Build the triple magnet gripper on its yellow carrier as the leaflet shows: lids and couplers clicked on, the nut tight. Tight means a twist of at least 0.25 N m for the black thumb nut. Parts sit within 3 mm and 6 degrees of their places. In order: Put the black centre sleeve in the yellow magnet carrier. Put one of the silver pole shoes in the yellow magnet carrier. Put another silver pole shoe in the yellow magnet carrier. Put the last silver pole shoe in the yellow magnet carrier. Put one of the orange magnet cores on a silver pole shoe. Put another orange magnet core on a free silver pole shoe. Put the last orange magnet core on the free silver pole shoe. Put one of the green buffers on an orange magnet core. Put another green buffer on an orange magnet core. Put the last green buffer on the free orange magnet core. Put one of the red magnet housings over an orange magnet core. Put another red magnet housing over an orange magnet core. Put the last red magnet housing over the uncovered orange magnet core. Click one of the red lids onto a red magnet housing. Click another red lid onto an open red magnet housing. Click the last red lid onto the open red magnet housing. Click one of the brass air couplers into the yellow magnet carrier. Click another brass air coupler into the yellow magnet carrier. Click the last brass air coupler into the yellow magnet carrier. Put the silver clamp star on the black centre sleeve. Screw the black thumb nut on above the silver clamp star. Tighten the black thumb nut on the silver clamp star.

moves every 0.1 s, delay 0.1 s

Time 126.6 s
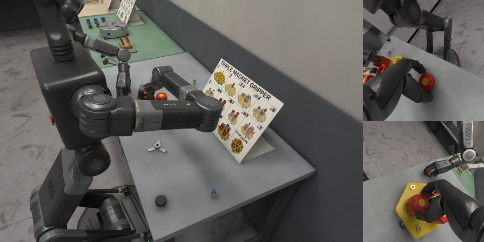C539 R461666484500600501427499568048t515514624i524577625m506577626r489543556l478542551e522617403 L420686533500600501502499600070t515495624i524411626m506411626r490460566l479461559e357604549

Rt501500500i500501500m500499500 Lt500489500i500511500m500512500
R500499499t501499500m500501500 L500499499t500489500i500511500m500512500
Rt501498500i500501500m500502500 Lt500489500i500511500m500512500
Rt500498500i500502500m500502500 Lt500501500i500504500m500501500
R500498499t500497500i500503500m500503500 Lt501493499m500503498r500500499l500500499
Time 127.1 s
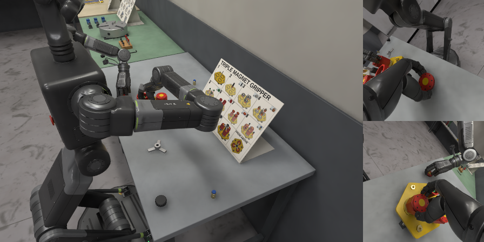C539 R461666484500600500427500568052t514512624i524579625m506579626r489543556l478542551e522616403 L420686533500600501502499600050t515487625i524422626m506423626r490460566l479461559e357604549

R500494499t500494500i500508500m500508500r500498503l500499503 Lt501484498i499506499m500506498r500500497l501500498
R500488499i500506500r500498506 L500498499t502477496i499508498m500509497l501500497
R503478501t501497500m500504499r501498506l501497504 L500493499i499509498r500500497
R509470503500502500500r500500502l501499504 L501486498t501477496i499512498m500512497r500500497l501500497
R522471509500505500500r500500502l501499504 L506476494t501478496i499513498
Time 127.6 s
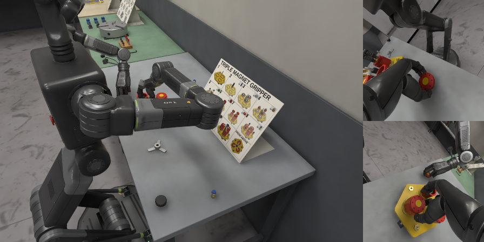C539 R462659485500600500427500568065t515506624i524586625m506587625r490540562l478539555e522614403 L420685533500600501502499600048t515485624i524422625m506422625r490460562l479461556e357604549

R534478514500509500500r500500502 L512467490r500500497l500500498
R545489517500511500500r500499503 L521461484500499500500r500500497l500500498
R550501519500512500500r500500502l500500502e502495496 L529459479
R551511520500513500500r500500502e500501499 L535462474r499499498l500499498
R549517520500512499500e498506502 L537466472500499500500
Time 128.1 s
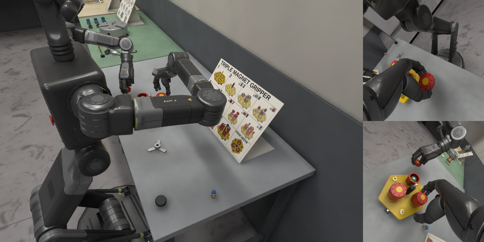C539 R482653493500600500440500580065t515506624i524586625m506587625r490540565l479539559e524609402 L430667525500600501501499600048t515485624i524422625m506423625r491460558l479461553e359602550

R546522518500512499500e497510505 L538472471
R545524518500512499500e496511507 L539476470500498500500r500499499l500499499
R541527516500510500500e494514508 L535484472
R534528513501508500500e494513509 L529491476
R521529508501505499500e494514506 L519504484r500498499l500499499
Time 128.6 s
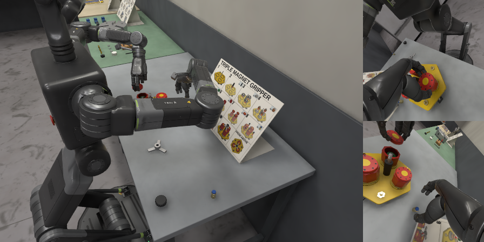C539 R506666503500600499457501590065t515506624i524586625m506587625r490540566l478539560e522614404 L449656511500600501499499600048t515485624i524422625m506423625r490459557l478459551e377604554

R509527503501503499500 L509514490
R501520500 L503516495
R500513499 L500512498
hold
R500501499 L500501499
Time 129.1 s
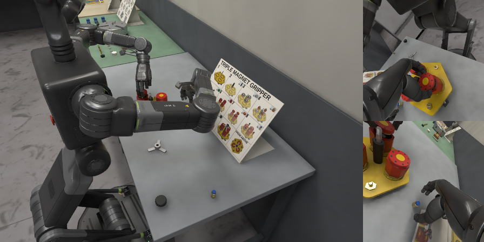C539 R510677505500600500461500592065t515506624i524586625m506587625r490540566l478539560e520620406 L453662508500600501499499600048t515485624i524422625m506423625r490457556l478458551e384607554

L500499499
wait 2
R499500499t500506500i500494500m501494500
R499502499t500511500i500489500m501489500 L500499499
R499504498t500512500i500488500m500488500 L500500499
R499504498t500511500i500494500m500493500
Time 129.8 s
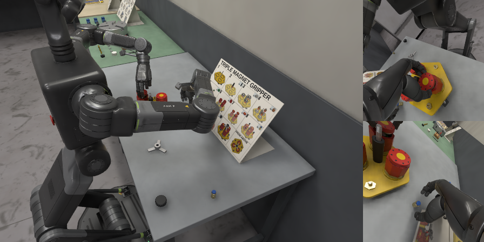C539 R510678505500600500461500592055t515511624i524581625m507581625r490540566l478539560e519621406 L453662508500600501499499600048t515485624i524422625m506423625r490457556l478458551e384607554

R500504499t500503500i500495500m500495500 L500500499
R500504499t500503500m500497500 L500500499
R500505499t500500499i500499500m500499500
R500505499t500508498i499496499m500496499r500500499l501500499 L499500499
R500505499t500501500i500499500m500499500r500500501l501500500 L500500499
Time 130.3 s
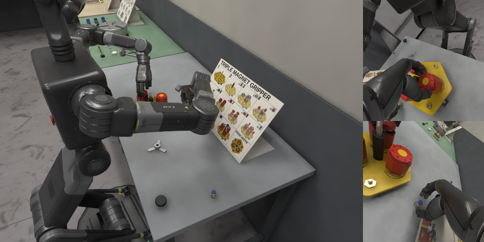C539 R510681505500600500461500592037t515521624i524572625m506572625r490540566l478539560e519623406 L453663508500600501499499600048t515485624i524422625m506423625r490457556l478458551e384607554

R499504499t500507499i500495499m500496499r500500499l500500499 L500500499
R499504498t500498501i500501500m500501500r500500501l500500501 L500501499
R499504498m500501501l500500501 L500503499
R500504498m500502501l501500500 L500504499
L500504498
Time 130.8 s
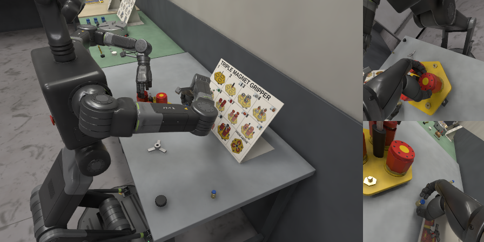C539 R509683505500600500461500592032t515524624i523570625m506570625r490540566l479539560e518624406 L453664508500600501499499600048t515485624i524422625m506423625r490457556l478458551e384608554

Rl500500499 L499504499
L499505499
L500505499e501499500
L500507500e501500500
L499507500e500501500
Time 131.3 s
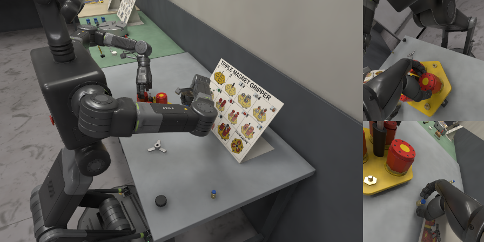C539 R509684504501600500461500592034t515522624i523571625m506571625r490540566l479539559e518624407 L453665508500600501499499600048t515486624i524423625m506424624r490457556l478458551e384608554

L500499499500500500500
hold
L500499499
hold
hold
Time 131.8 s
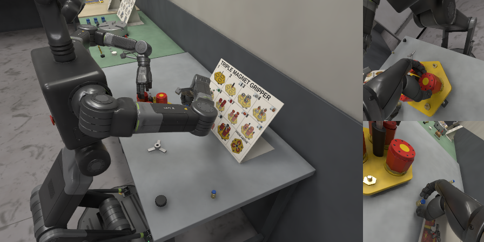C539 R509684505500600500461500592034t515522624i523571625m506571625r490540566l479539559e518625407 L453665508500600500499500600048t515486624i524423625m506423625r490457556l478458551e384608554

hold
Rt500503500i500499500m500497500 L500499500t501483497i499509499m500509498
Rt500505500i500497500m500495500 Lt500494500i500503500m500503500
Rm500495500 L500498500t500501500i500499500m500499500
Rt500504500i500497500m500495500 Lt500502500i500499500
Rt500504500i500497500m500495500 Lt500502500i500499500m500499500
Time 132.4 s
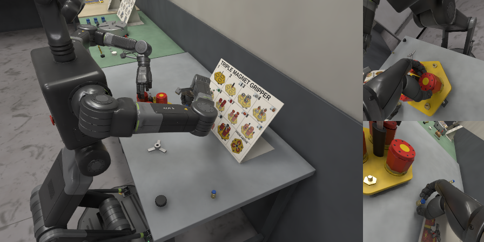C539 R509684504500600500461500592026t515527624i523568625m506566625r490540566l479539559e518624407 L453665508500600500499500600051t516487624i524421625m506422625r490457556l478458551e384608554

Rt500504500i500497500m500495500 L499497499t500502500i500498500m500498500
Rt500504500i500497501m500495500 L499494499t500505500i500495500m500494500r500501501l500501501
Rt499504500i500497501m500495500 L500488499501499500500t500505500i499492500m500492500r500501502
Rt499504500i500496500m500494500 L503476501501497500500i499495500m500494500r500502506l500501504
Rt500499500i500494500m500500499 L507466505500494500500r500501504
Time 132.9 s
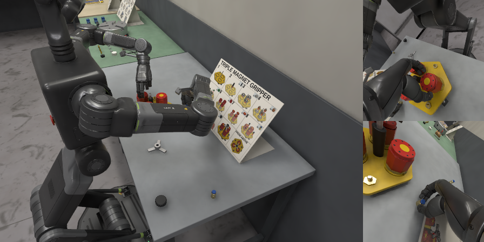C539 R509684505500600500461500592015t515532625i523564626m506560626r490540566l479539559e518624407 L453662509500600501498499600063t516492624i524414626m506414625r490458557l478459552e384607554

Ri500494500m500500499 L515463512500490500500r500503504l501501506
Ri500494500 L522467519500485500500r500502503l501500503
R500496499t500503499i500498499m500499499 L527475522500482500500r500501503l500500503
R499493499t501511497i500497498m500495498r500500498l500500499 L528484523500480500500l500500502e506492501
R497486497500502500500t501515496i499495498m499494498r500500497l501500497 L527491523500481500500r500500502l500501502
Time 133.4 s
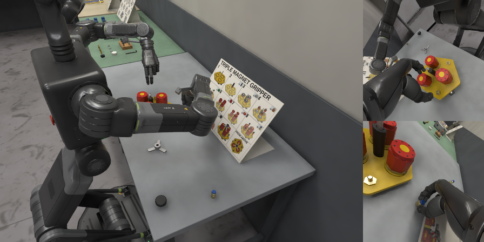C539 R509683504500600500461500592013t515531624i524558626m507559625r490540566l479539559e518624407 L463647517500600501475499597065t515493624i524413625m506413625r490461564l478460558e385603555

R494481495500504500500t501512497i499495498 L527495524500481500500r500499502
R491477492500508500500t501512497i499493498m499494498r500500497l501501497 L527497523501481500500
R487476490500510500500t501514496i498492497m500493497r500500497 L527500523501480499500
R484477488500512500500t501515495i498491497l500500498 L527502523501480499500
R482478488501513500500t502517494m500492496r500500497l500500498e507484488 L527504524501481500500
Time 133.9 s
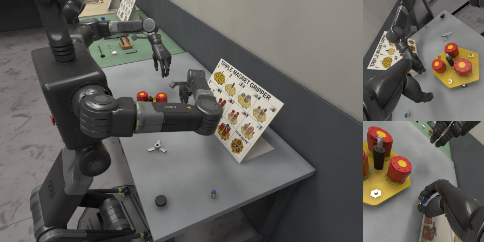C539 R505674502501600500472500596010t515533624i524559625m506558625r490540562l479540555e521619402 L477645530500600500443499582065t515493624i524413625m506413625r490460566l478461559e390601555

R482481487500514500500t502519493i498489496l500500498e506484489 L527505524500481500500
R482482487500514501500t502520493m499491496r500501497l500501498 L528506525500481499500
R482485487499514501500l500501498 L527509524501481499500
R482484487500514500500m500491496r500501498 L527510524501481500500
R481485488500514500500 L527511523501480500500
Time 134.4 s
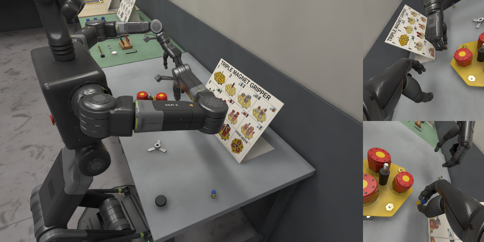C539 R496665496500600500497500600009t516534624i524559625m505557625r490541558l479541552e524613397 L492649543499600500419499558065t515493624i524413625m506413625r490460566l478461559e396602554

R481487488500514500500r499501499l500501499 L527512523501480499500e518501497
R482489488500514500500 L527513523501481499500e518501496
R483491488500513500500 L527513524501481500500e521501495
R483495488500513500500t501519493r500501499 L527515523501481500500e523505494
R484497489500512500500 L528516524501480499500e525505493
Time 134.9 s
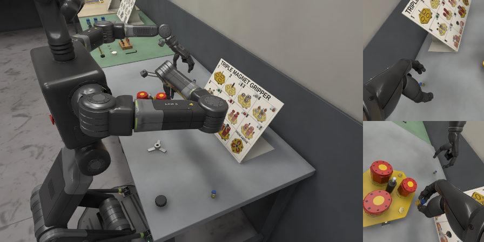C539 R487660490501600500521500598009t516534624i524559625m506558625r490541557l478542551e524612397 L506656556499600500404499527065t516493624i524413625m506413625r490460566l478461559e407603552

R486501490499511500500 L527519523501481499500e526507491
R489505491499508500500 L526519523501481500500e529507489
R491510493500506500500t501516494i498490496m499493496r500501499 L525521521501482500500e531508487
R495515494500504500500t500513496i499492497m499494497 L522522518501485500500
R497517496500502500500 L515524511501490500500
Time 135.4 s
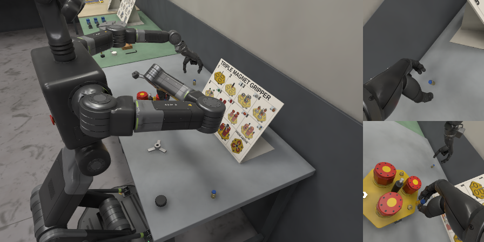C539 R482663487501600500536500593009t515534624i524559625m506557624r490543556l478542551e523615400 L520666568499600500400499493065t516493624i524413625m506413625r490460566l478461559e421606547

R499516498 L507524505501495500500
R499511499 L502519501501498499500
R499506499 L499512499
L499505499
R500500499
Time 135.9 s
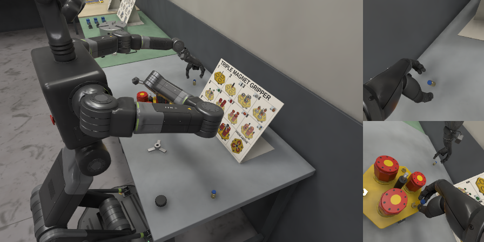C539 R481669486501600500537500593010t515533624i524558625m506557624r490543556l478542551e522620400 L523676571500600500401500486065t516493624i524413625m506413625r490460566l478461559e428612543

hold
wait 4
L499498498
hold
hold
hold
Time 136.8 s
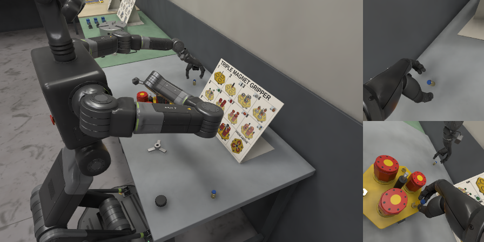C539 R481669486501600500537500593010t515533624i524558625m506557624r490543556l478542551e522620400 L523677571500600500401500486065t516493624i524413625m506413625r490460566l478461559e427612543

L499499499t499494500i500505500m500506500
R500501498 L499501499t499489500i500511500m500511500
L499503499t500488500i500512500m500512500
R500502498 L500504498t500489500i500511500m500510500
R500501498 L500503498t500496500i500502500m500502500
R500501498 L500503498t500501500i500502500m500501500
